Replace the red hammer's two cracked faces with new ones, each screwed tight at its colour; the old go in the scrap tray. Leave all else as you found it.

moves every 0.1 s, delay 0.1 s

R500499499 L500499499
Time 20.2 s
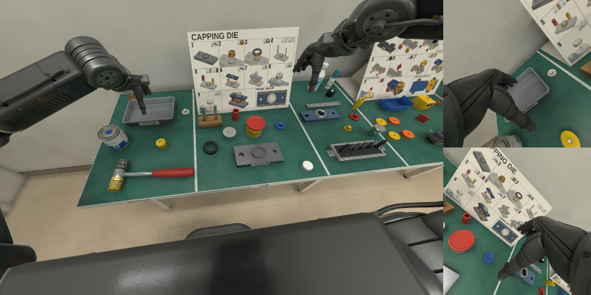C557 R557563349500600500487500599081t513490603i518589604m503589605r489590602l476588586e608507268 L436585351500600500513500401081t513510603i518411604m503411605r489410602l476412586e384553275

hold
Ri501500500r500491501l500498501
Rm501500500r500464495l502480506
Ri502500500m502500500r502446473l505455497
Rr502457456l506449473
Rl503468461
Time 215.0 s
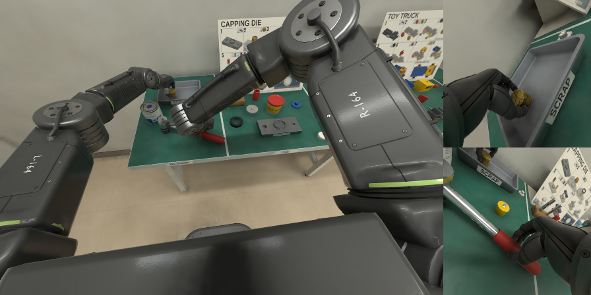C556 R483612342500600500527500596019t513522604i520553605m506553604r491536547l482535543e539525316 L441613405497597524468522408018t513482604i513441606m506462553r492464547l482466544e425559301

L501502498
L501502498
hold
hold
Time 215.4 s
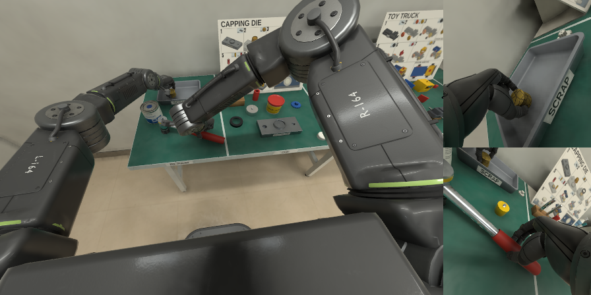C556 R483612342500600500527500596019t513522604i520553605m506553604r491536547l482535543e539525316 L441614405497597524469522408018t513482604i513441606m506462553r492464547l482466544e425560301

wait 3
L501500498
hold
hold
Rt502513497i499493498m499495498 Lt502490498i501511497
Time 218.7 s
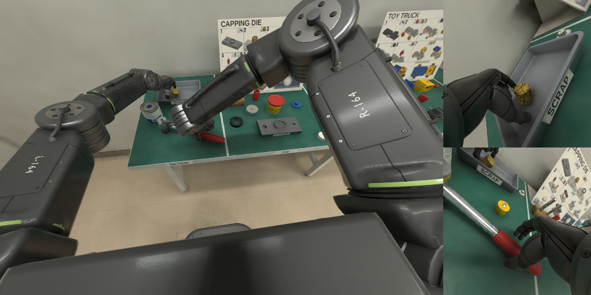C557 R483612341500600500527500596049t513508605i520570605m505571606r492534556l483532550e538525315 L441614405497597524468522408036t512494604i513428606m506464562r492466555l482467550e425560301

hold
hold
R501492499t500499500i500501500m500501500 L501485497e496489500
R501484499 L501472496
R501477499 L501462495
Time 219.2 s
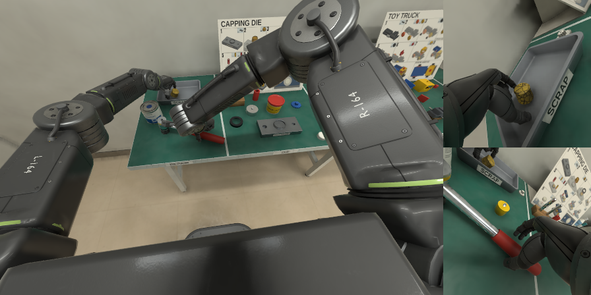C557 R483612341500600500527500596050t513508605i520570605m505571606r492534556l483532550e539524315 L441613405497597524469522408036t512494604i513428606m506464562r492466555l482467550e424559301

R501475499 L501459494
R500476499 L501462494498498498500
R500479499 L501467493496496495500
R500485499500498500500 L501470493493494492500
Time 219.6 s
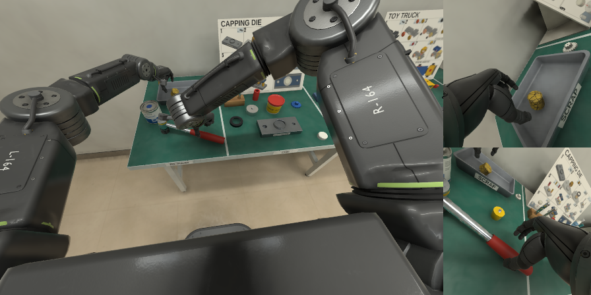C557 R483605341500600500527500596051t513508605i520571605m505571606r492534556l483532550e541520314 L441601404497597524469522407036t512494604i513428606m506464562r492466555l482467550e420550300

R500491500500495500500 L500472491490492490500
R500496502500492500500 L498472490488490488500
R500498504500490500500e505498500 L498472488487489486500
R498499506500488500500 L497472486486488485500
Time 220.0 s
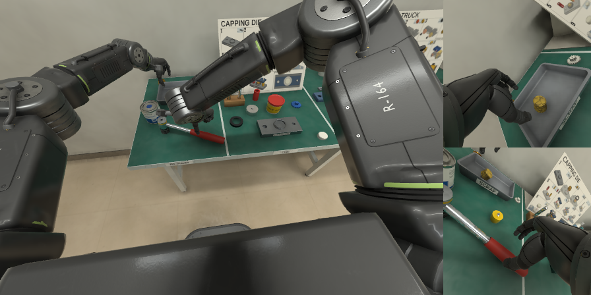C557 R483601342500600500523500597051t513508605i520571605m505571606r492534556l483532550e543518314 L441592402505599515478516404036t512494604i513428606m506464562r492466555l482467550e418546300

R497500507500487500500 L496472484486487485500e499484498
R495500510501487500500e509509505 L494474481485486484500
R495500513501487500500e512515507 L493475479485486484500
R494500516500487500500 L492478477484486484500
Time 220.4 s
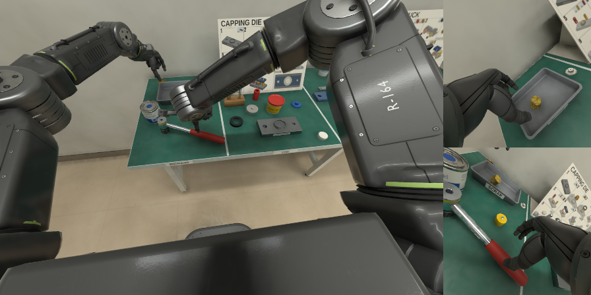C557 R482601344500600500509500600051t513508605i520571605m505571606r492534556l483532550e544518314 L440584397520598502494503400036t512494604i513428606m506464562r492466555l482467550e417541299

R492501518500486501500e511519508 L491481476484487484500
R491501519500487501500e511523509 L490483474485487484500
R491502520501487501500e510526509 L490485473486488485500
R491502521501488500500e508527508 L489488473486488486500
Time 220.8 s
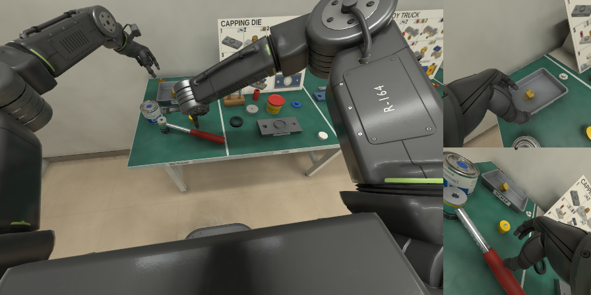C557 R479601350500600500495500600051t513508605i520571605m505571606r492534556l483532550e548524316 L438578390538592491508487401036t512494604i513428606m506464562r492466555l482467550e412537296

R491503521501489500500 L490490473487489487500
R491503520500490500500 L490493474488490487500
R492503520500491501500 L491495475489491488500
R492502519500491501500 L491496476490492489500
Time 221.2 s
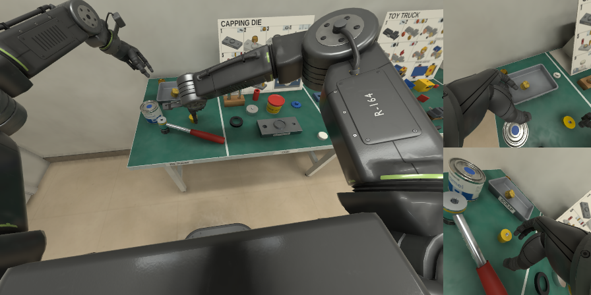C557 R476603356500600500482500598051t513508605i520571605m505571606r492534556l483532550e549531318 L435574382553583484517471406036t512494604i513428606m506464562r492466555l482467550e405535291

R492502518501492501500 L492497477490492490500
R493502517501493500500 L492498478491493491500
R494502516501494500500 L493499480492493492500
R496501511 L495499485
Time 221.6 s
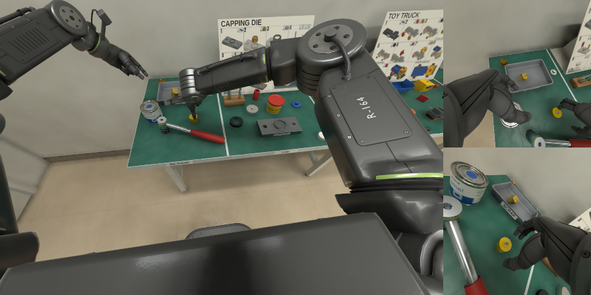C557 R473603362500600500473500596051t513508605i520571605m505571606r492534556l483532550e548534319 L432573375564575481522459411036t512494604i513428606m506464562r492466555l482467550e399536286

R498500506501497501500 L498499491497498497500
hold
hold
R501499500500500500500
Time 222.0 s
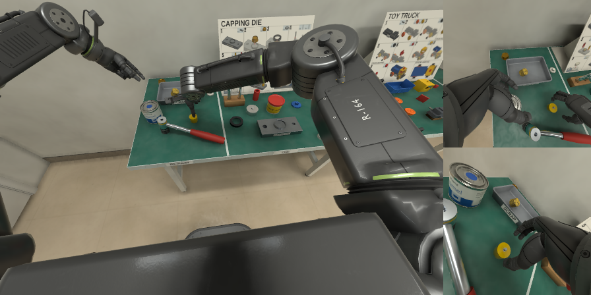C557 R472604365500600500470500595051t513508605i520571605m505571606r492534556l483532550e547535319 L431573371568571480523454414036t512494604i513428606m506464562r492466555l482467550e397536284

hold
hold
hold
hold
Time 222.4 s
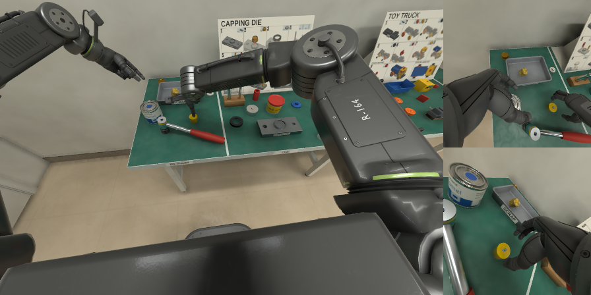C557 R472604366500600500470500595051t513508605i520571605m505571606r492534556l483532550e547535319 L431573371568571480523454414036t512494604i513428606m506464562r492466555l482467550e397536284

hold
hold
L501499500
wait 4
R501504499m500499500
R501508499t500501500i500499500
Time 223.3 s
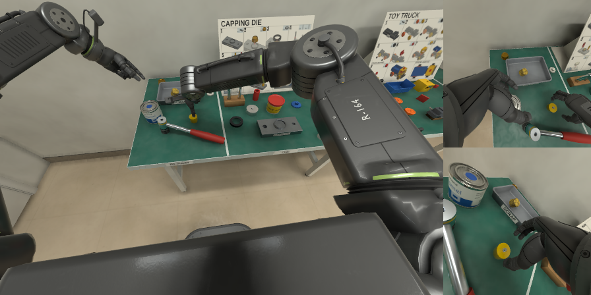C557 R472604366500600500470500595051t513508605i520571605m505571606r492534556l483532550e547535319 L431573371568571480523454414036t512494604i513428606m506464562r492466555l482467550e397536284

R501513499t500506500i499497500m500497499r500500499l500500499
R501517498t500501500i499500500m500499500l500501500
R501519498t500505500i500497500m500497500
R501519499t500501500i500499500m501500500e495511501
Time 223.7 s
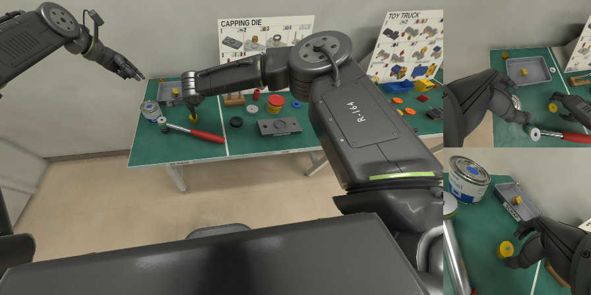C557 R472608366500600500470500595046t513510605i519569605m505569605r492534555l482533550e547537319 L431573372568571480523454414036t512494604i513428606m506464562r492466555l482467550e397536284

R501518499t500499500
R501515499t500498500r500500501l500499500
hold
hold
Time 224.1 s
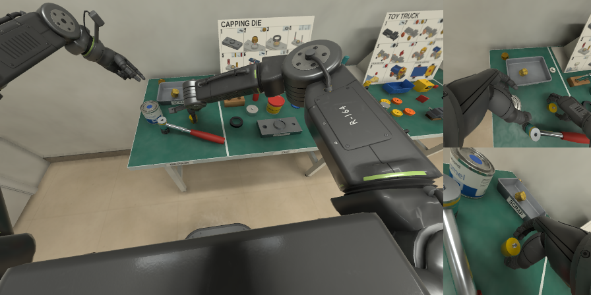C557 R471614365500600500470500595046t513510605i520568605m506569605r492534555l482533550e546541320 L431574372568571480523454414036t512494604i513428606m506464562r492466555l482467550e397536284

hold
R501500499
Rm499499500
hold
Rt500503500i500497500m500497500
Rt500505500i500495500m500495500
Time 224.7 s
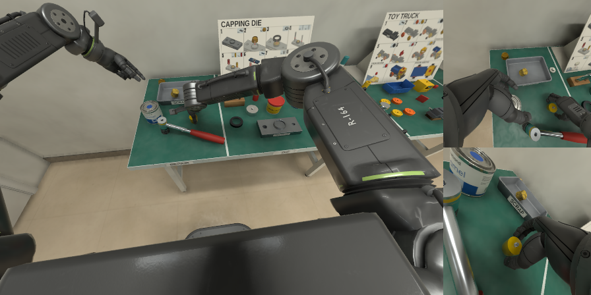C557 R471615365500600500470500595045t513510605i520568605m505568605r492534556l482532550e545542320 L431574372568571480523454414036t512494604i513428606m506464562r492466555l482467550e397536284

Rm500495500
Rt500505500i500495500m500495500
Rt500504500i500495500m500495500
Rt500504500i500495500m500495500
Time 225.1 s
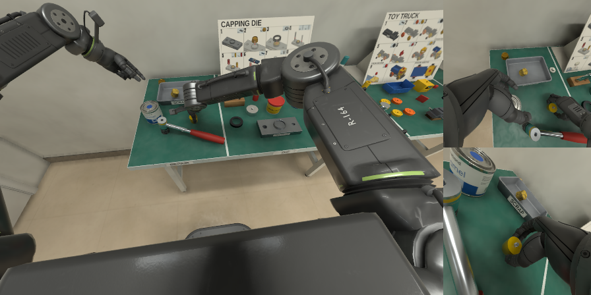C557 R471615365500600500470500595034t513516605i520562605m505562605r492534556l482532550e545542320 L431574372568571480523454414036t512494604i513428606m506464562r492466555l482467550e397536284

Rt500504500i500495500m500495500
Rt500499500i501500500m500495500
Rt500502500i500499500m500499500
Rt501509498i500496499m500498499r500500499l500501499
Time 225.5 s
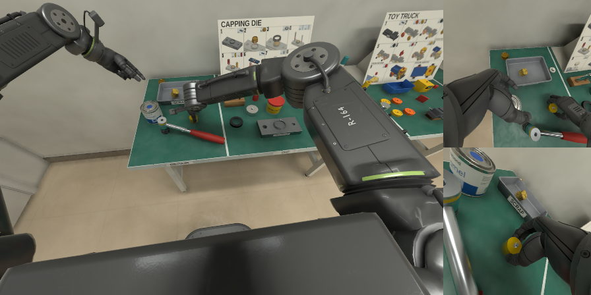C557 R471615365500600500470500595030t513516605i520560606m505558606r492534556l482532550e545542320 L431574372568571480523454414036t512494604i513428606m506464562r492466555l482467550e397536284

Rt501514497i499494498m500497498r500500497l500500498
Rt501511498i499495499l501500498
Rt500510498i499494499m500496499l501500498
Rr500500498l501500498
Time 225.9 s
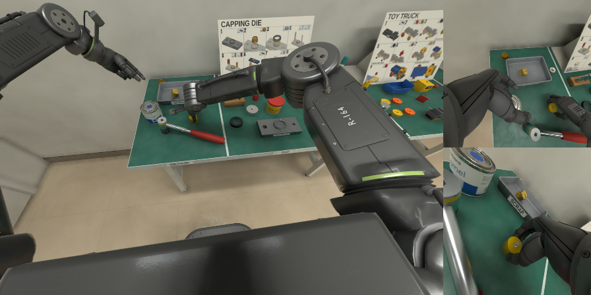C557 R471615365500600500470500595028t513518604i520560605m505558605r492534553l483533548e545542320 L431574372568571480523454414036t512494604i513428606m506464562r492466555l482467550e397536284

Rr500500498l500500498
R501497499t501510498r500500498l500500498 L501499498500499500500
R501487499 L501499497498498498500
R501475498499500501500m500495498r500500498l500500498 L502498496495496495500
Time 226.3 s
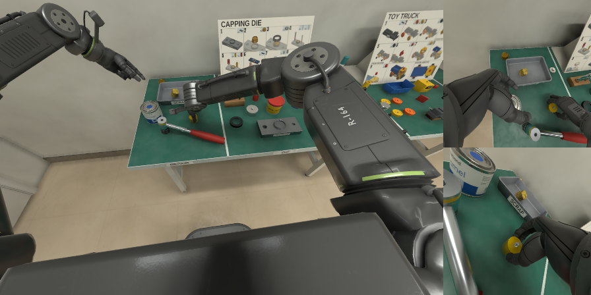C557 R471615365500600500470500595028t512519604i520559606m505558605r492534551l483533546e545542320 L431574371568570480523454414036t512494604i513428606m506464562r492466555l482467550e397536284

R501469498499499503500 L502497495493494493500
R502468499498500505500e511485499 L503497495492493492500
R503471499497500509500r500501498l500501499 L503497494492492491500
R504472500496500512500 L504498493491492490500
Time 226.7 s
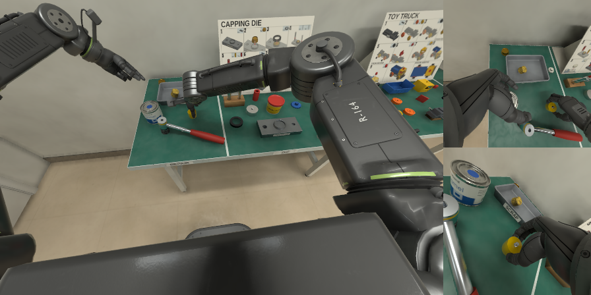C557 R472606365497600499469500595028t512518604i520559606m505558605r492534549l482533544e548538320 L431573370574564480524446419036t512494604i513428606m506464562r492466555l482467550e396537284

R504472500495500515500 L505498492490491489500
R505472499495500517500 L506498491490491489500
R506471499494500519500 L508498491489490488500
R508471498493500521500e533501497 L509498490488489487500
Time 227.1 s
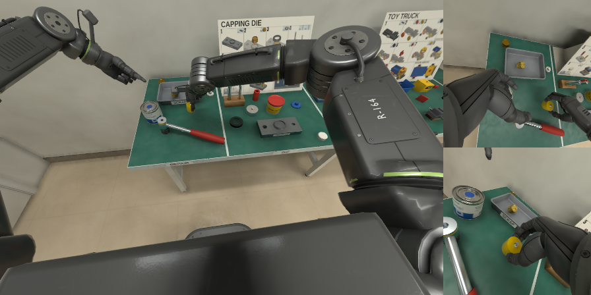C557 R472598365481598494469500595028t512518604i520559606m505558605r492535548l482534544e555535319 L433572368583552482525435428036t512494604i513428606m506464562r492466555l482467550e395538283

R509471497493500522500t502512497i499493498r500501499l500501499 L512498489487488486500e495504496
R510470497493500523500t502513497i499492498m500495498 L513499488486488485500
R512470497492500524500t502515497m500494498 L515499487485487485500
R513472496492500525500i499492498 L517501486485487484500
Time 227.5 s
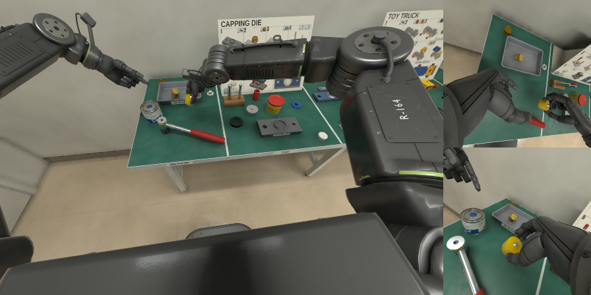C557 R473588364459590487469500595027t513519604i520559605m505558605r492536547l482535543e566535318 L436571365592537487523422441036t512494604i513428606m506464562r492466555l482467550e393539281

R515474496492500526500 L519501485485487484500
R515476495492500526500 L520501485485486484500
R516478494492500525500 L521501485485487484500
R516481493492499525500 L523501485485487484500
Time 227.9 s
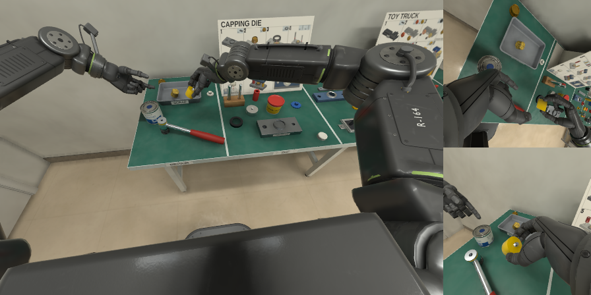C557 R477580363436574479469500595027t513519605i520559605m505558605r492536547l482535543e578540316 L442572362598519497516411458036t512494604i513428606m506464562r492466555l482467550e390541277

R516484493492500524500 L525501485486488485500
R516487493493500523500 L528501486486488485500e494503492
R516490493493500522500 L532502487487489486500
R516492492494500520500 L536503487488489487500
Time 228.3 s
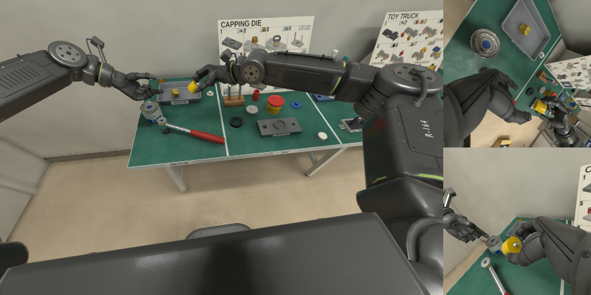C557 R481574361420554474469500595027t513519605i520559605m505558605r492536547l482535543e587546313 L450572358600502509505404474036t512494604i513428606m506464562r492466555l482467550e387543274

R515494492494500519500 L539504488489490488500e500510500
R515496493495500517500e515534488 L540504489490491489500
R513497493495500516500 L540504490491492490500
R513497494495500515500 L539503491491492491500
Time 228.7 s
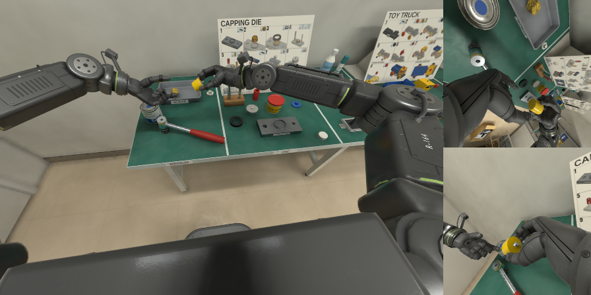C556 R485571359411535471469500595027t513519605i520559605m505558605r492536547l482535543e594555309 L462572355597491520494401485036t512494604i513428606m506464562r492466555l482467550e386544273

R512499493496500514500 L538504491492493491500
R511500493496500513500 L534503492493494492500e506508508
R508500495 L524502494495496494500
L514501496
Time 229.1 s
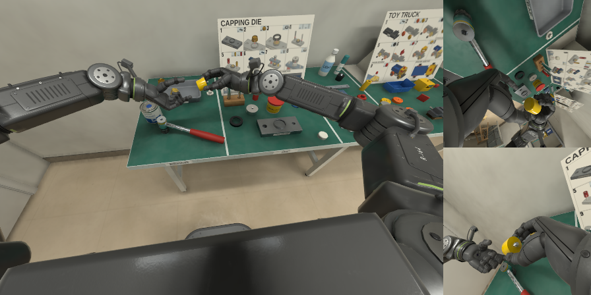C556 R489570357407520470469500595027t513519605i520559605m505558605r492536547l482535543e597565305 L473573353594484529485401493036t512494604i513428606m506464562r492466555l482467550e388545275

hold
hold
hold
hold
hold
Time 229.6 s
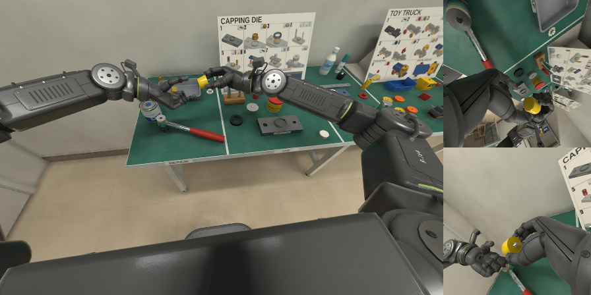C557 R484567356406517470470500595027t513519605i520559605m505558605r492536547l482535543e592565302 L471570352594483529483402495036t512494604i513428606m506464562r492466555l482467550e383543276

hold
R499499498 L499500499
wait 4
L501499500500499500500
L504499500
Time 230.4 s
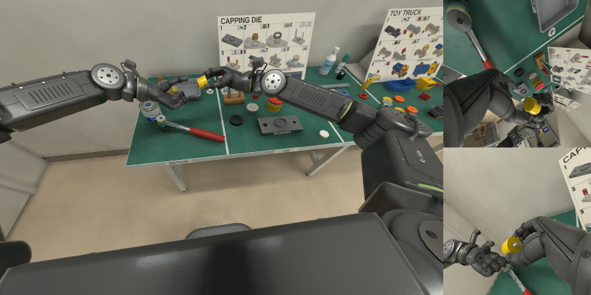C557 R484567356406517470470500595027t513519605i520559605m505558605r492536547l482535543e592565302 L470570352594483529483402495036t512494604i513428606m506464562r492466555l482467550e383544276

L506498501500499499500t500499500
Rt500515496 L507498501501499498500
L508498502t500498500
L508498502501499498500t500496500i500502500
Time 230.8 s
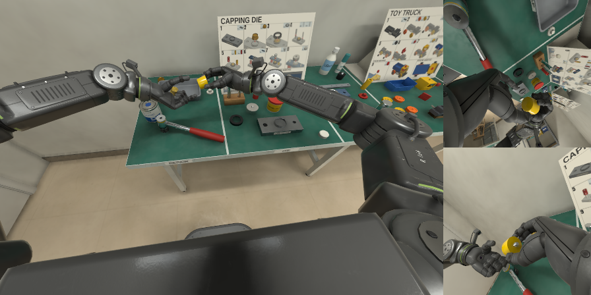C557 R484567356406517470470500595027t513519604i520559605m505558605r492536547l482535543e592565302 L472570353594482530483402495035t512493604i513428606m506464562r492466555l482467550e383544277

L508498501t500499500i500499500e504507505
Rt502511498i499493499m500496499r499501499 L508498501500499498500i500501500
Rt502510498i499494499 L507498501500499498500t501500500i500499500
L507497501i500501500
